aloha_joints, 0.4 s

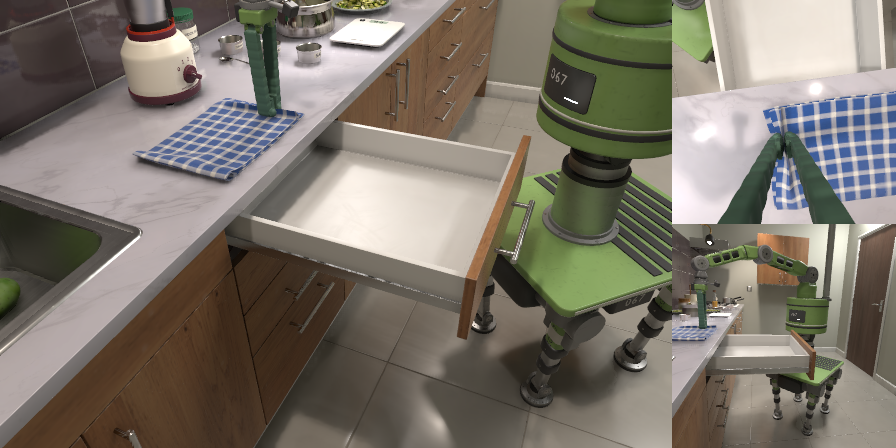R joints 17 73 38 0 69 28, 821 -223 925, 0 0 -100, 70 71 0, 2. Torso joints 73. Camera 1032 887 1440, -24 -75 -61, -94 33 -4
[0.288, 1.269, 0.666, -0.002, 1.202, 0.493, 0.01, 0.073]

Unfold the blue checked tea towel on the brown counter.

[0.283, 1.246, 0.691, 0.002, 1.191, 0.496, 0.00, 0.072]
